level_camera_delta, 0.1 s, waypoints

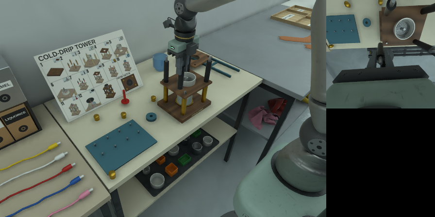R 71 428 701, -1 100 0, 71 0 70, 21. Base. Camera 690, 0 66 75, 100 -1 0

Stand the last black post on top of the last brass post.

R523508514500506499489 B500500500
